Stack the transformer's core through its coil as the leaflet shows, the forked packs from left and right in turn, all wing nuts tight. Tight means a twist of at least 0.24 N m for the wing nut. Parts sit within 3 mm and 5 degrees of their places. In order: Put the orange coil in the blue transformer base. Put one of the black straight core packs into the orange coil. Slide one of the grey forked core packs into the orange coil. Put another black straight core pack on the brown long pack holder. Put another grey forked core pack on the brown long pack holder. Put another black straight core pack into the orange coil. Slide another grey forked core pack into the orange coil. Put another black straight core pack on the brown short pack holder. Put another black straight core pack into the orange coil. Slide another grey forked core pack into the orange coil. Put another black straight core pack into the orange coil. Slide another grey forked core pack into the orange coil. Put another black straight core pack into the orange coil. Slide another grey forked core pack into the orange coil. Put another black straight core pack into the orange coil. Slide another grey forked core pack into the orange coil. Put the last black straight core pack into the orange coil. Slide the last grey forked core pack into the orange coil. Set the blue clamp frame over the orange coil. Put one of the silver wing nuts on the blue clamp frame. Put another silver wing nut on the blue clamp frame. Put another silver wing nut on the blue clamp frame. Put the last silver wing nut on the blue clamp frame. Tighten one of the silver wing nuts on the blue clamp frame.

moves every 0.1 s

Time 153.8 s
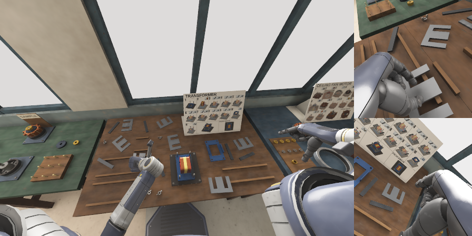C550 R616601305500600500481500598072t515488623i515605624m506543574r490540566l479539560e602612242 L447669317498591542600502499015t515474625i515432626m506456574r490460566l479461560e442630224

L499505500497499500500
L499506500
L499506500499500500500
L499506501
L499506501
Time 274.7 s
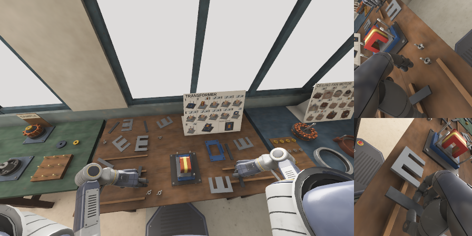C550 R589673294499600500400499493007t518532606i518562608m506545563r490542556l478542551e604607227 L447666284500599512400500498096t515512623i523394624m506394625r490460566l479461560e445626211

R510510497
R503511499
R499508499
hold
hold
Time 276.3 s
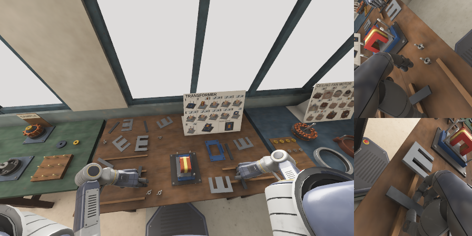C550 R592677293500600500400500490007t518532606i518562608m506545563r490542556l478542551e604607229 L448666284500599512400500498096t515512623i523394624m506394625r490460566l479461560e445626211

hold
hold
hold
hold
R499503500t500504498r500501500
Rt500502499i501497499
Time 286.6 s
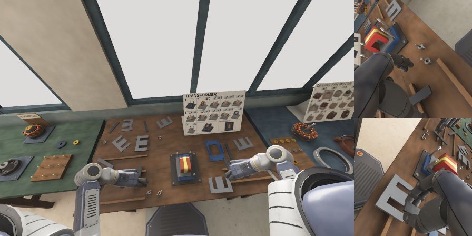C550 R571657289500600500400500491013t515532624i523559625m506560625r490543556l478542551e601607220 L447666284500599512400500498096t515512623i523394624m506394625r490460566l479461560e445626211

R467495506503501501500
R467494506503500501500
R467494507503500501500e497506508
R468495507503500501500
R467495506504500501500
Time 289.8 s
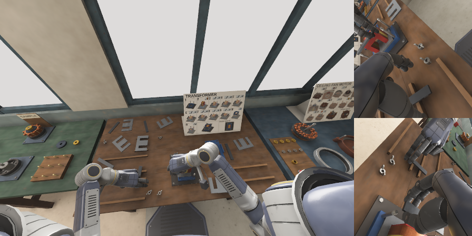C550 R502655296497600507400497493013t516532624i525559626m506560625r490543556l478542551e577627242 L448666284500599512400500498096t515512623i523394624m506394625r490460566l479461560e445626211

R501524499t503524491m499489495
R501526498
R501524499
R501518499t503523492i497488496
R500511499
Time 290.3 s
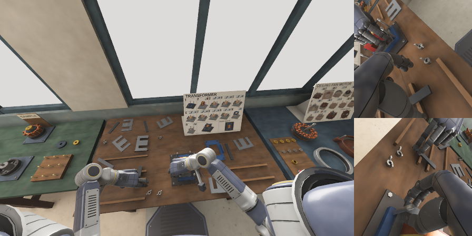C550 R502667296496600507400497493013t516532624i525560626m506560625r490543556l478542551e581625241 L448666284500599512400500498096t515512623i523394624m506394625r490460566l479461560e445626211

R500505499
hold
hold
hold
R501499500
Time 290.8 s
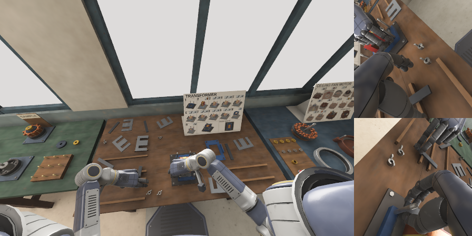C550 R502668296496600507400497493013t516531624i524560626m506560625r490543556l478542551e581625241 L448666284500599512400500498096t515512623i523394624m506394625r490460566l479461560e445626211

R502499501
R503499500
R504500499
R504501499
hold
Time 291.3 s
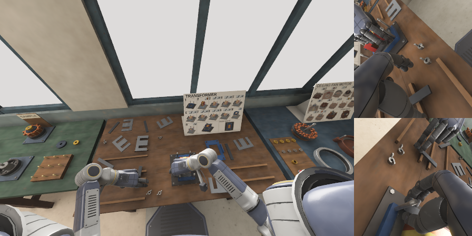C550 R504668296496600507400497493013t516531624i524560626m506560625r490543556l478542551e582625240 L448666284500599512400500498096t515512623i523394624m506394625r490460566l479461560e445626211

R501503499
R501503499
hold
R500501499
hold
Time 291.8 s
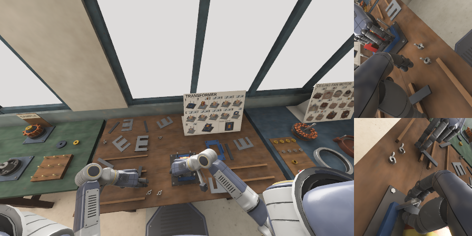C550 R504668296496600507400497493013t516531624i524560626m506560625r490543556l478542551e582624240 L448666284500599512400500498096t515512623i523394624m506394625r490460566l479461560e445626211

hold
hold
Rt502523491m500490495
R501501500
R502501500
R502501499
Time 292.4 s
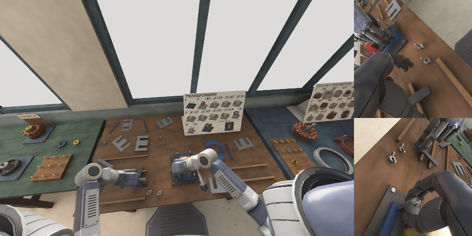C550 R504668296496600507400497493013t516532624i524560626m507561625r490543556l478542551e582624240 L448666284500599512400500498096t515512623i523394624m506394625r490460566l479461560e445626211

R501502499
hold
R500501499
hold
hold
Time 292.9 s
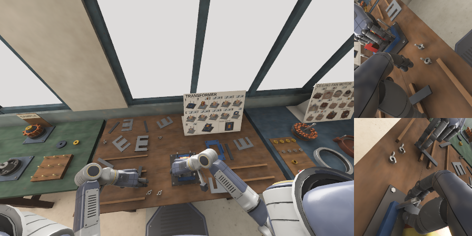C550 R504668296496600507400497493013t516532624i524560626m507561625r490543556l478542551e582624240 L448666284500599512400500498096t515512623i523394624m506394625r490460566l479461560e445626211

hold
R501500499
hold
R501501500t502519494i498489496m499490496
Rt501508498i499495499m499496499
Rt500499500i500501500m500501500
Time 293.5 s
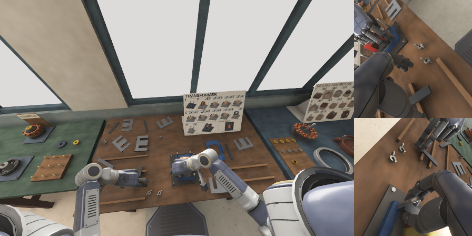C550 R505668296496600507400497493014t516531624i525560626m507561626r490543556l478542551e582624240 L448666284500599512400500499096t515512623i523394624m506394625r490460566l479461560e445626211

R500501499t500498500i500502500m500502500
Rt500497500i500503500m500503500
Rt500496500i500504500m500504500
Ri499506500m500505500r500498504l501498502
Rm500503499l501497503
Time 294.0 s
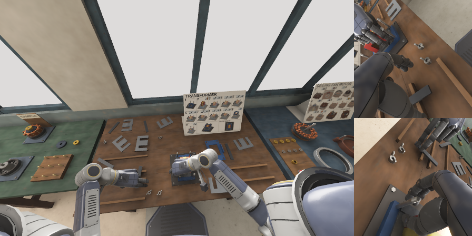C550 R504668296496600507400497493023t515527624i524565626m507566626r490543556l478541551e582624240 L448666284500599512400500498096t515512623i523394624m506394625r490460566l479461560e445626211

Ri499502499r500498507l500498505
Rr500499506l500499504
hold
Rr500500504l501500502
Rr500500505
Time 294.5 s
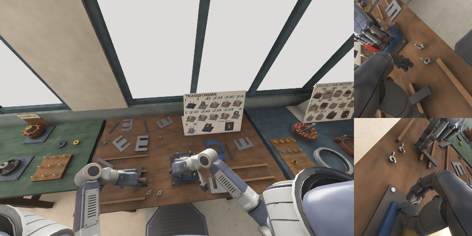C550 R505668296496600507400497493026t515526624i523567625m507567625r490541564l479539557e582624240 L448666284500599512400500498096t515512623i523394624m506394625r490460566l479461560e445626211

Rl500500502
Rr500500501
Rr500500499l500500502
hold
Rt499500500r500500499
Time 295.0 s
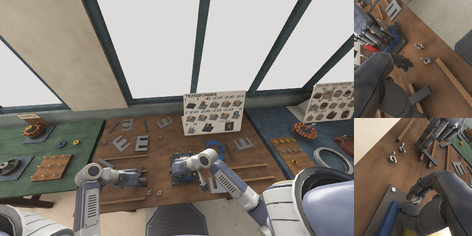C550 R505668296496600507400497493026t515526624i523567625m507567625r490541567l479539560e582624240 L448666284500599512400500499096t515512623i523394624m506394625r490460566l479461560e445626211

R500500499
R499496499
R498492499
R497489498
R496485498
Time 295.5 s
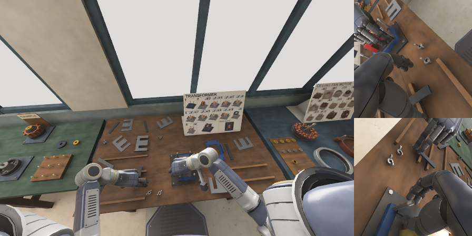C550 R504665296496600507400497493026t515526624i523567625m507567625r490541567l479539560e581625240 L448666284500599512400500499096t515512623i523394624m506394625r490460566l479461560e445626211

R496480497
R498477497t501500500
R500476498
R500479499
R500482499
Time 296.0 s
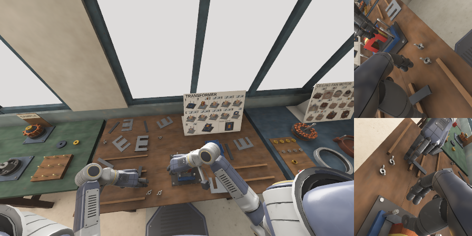C550 R503653295496600507400497493026t515526624i523567625m507567625r490541567l479539560e577627241 L448666284500599512400500498096t515512623i523394624m506394625r490460566l479461560e445626211

R500489499
hold
R500500499
hold
R500501499
Rt500498501i500504502m499498499
